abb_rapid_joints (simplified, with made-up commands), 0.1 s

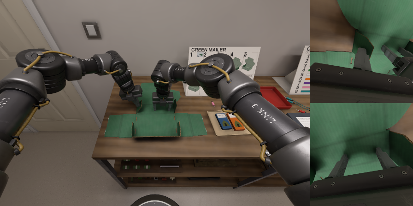R joints 88 -9 -126 49 -59 19 -27, 624 -41 15, 4 0 -100, 1 -100 0, 75. L joints 89 13 -111 66 -57 16 -32, 623 100 55, 1 -27 -96, 1 -96 27, 0. Torso joints 795. Base. Head 0 49. Camera 125 0 628, 66 0 -75, 0 -100 0
T_ROB_R: MoveAbsJ [88.2,-8.6,-126.3,48.7,-59.3,19.4,-26.7], v10, fine, tool0;
T_ROB_R: g_MoveTo 74.6;
T_ROB_L: MoveAbsJ [89.1,13.0,-111.0,65.9,-57.1,16.3,-32.0], v10, fine, tool0;
T_ROB_L: g_MoveTo 0.0;
Set_torso [794.6];
Set_base [0.0,0.0,0.0];
Set_head [0.1,48.6];

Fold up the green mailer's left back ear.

T_ROB_R: MoveAbsJ [86.7,-9.4,-127.2,46.7,-58.5,19.8,-27.3], v80, fine, tool0;
T_ROB_R: g_MoveTo 74.7;
T_ROB_L: MoveAbsJ [87.4,9.0,-112.1,61.0,-56.8,16.6,-32.4], v200, fine, tool0;
Set_torso [793.6];
